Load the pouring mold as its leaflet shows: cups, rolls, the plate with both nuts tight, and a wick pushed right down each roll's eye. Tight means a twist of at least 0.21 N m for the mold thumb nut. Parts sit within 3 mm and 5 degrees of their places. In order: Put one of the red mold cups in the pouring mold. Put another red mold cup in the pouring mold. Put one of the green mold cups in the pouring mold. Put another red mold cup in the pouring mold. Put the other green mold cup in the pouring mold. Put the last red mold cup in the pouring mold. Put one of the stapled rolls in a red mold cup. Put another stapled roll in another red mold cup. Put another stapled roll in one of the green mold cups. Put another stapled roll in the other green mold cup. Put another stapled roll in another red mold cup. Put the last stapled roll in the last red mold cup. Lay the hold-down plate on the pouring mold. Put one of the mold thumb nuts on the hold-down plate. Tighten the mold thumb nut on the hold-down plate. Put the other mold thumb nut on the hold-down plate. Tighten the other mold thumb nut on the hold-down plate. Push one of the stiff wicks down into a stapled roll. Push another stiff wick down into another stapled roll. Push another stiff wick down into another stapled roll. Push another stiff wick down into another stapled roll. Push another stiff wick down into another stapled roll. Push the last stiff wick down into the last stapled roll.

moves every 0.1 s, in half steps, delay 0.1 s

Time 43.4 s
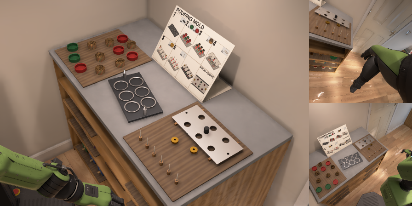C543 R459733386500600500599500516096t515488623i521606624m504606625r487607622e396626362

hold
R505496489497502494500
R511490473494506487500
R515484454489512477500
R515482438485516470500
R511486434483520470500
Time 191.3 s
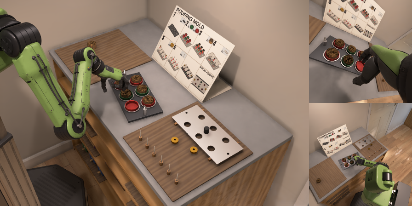C543 R454747539500600500597500523064t515507625i524586625m506586625r490540566e424730466

B500500570
B500500574
B500500578
B500500581
B500500583
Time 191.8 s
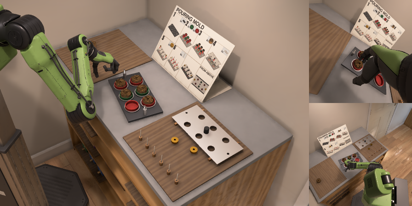C543 R440747567500600500588500548064t515507625i524586625m506586625r490540566e430730488

B500500584
B500500584
B500500583
B500500581
B500500577
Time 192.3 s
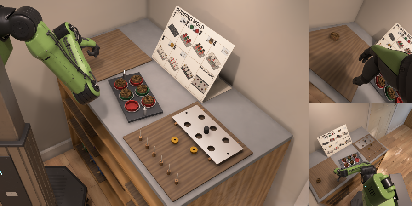C543 R416747594500600500569500572064t515507625i524586625m506586625r490540566e430730515

B500500574
B500500569
B500500563
B500500555
B500500548
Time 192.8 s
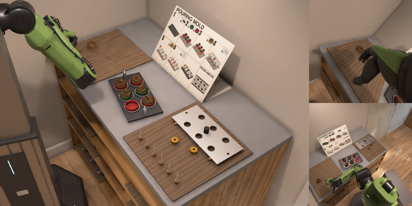C543 R389747610500600500547500588064t515507625i524586625m506586625r490540566e423730537

B500500541
B500500533
B500500524
R502500500 B500500515
B499500507
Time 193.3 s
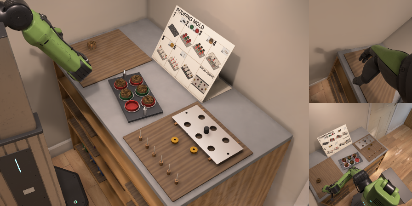C543 R373747615500600500535500594064t515507625i524586625m506586625r490540566e417730548

R502500498 B492500506
B480500514
B466499525
R501496494 B454499535
B444498541
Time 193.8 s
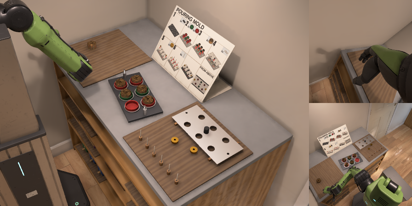C543 R371748610500600500530500595064t515507625i524586625m506586625r490540566e419730545

B440498545
B439497546
B443498543
B450498537
B461499529
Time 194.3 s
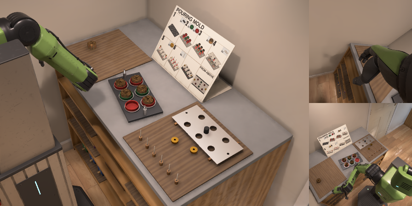C543 R369747586500600500514500599064t515507625i524586625m506586625r490540566e426730531

B473499520
B488500508
B498500493
B501500476
R500502502 B501500459
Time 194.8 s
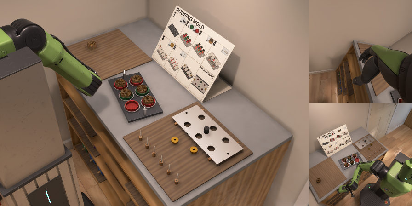C543 R371747577500600500508500600064t515507625i524586625m506586625r490540566e431730525

B500500446
R506498495 B500500436
B500500432
B500500433
B500500441
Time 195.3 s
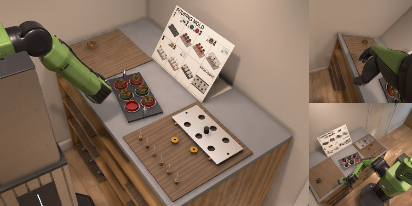C543 R394747575500600500528500596064t515507625i524586625m506586625r490540566e443729512

B500500452
B500500467
R498500500 B500500484
R496500502
hold
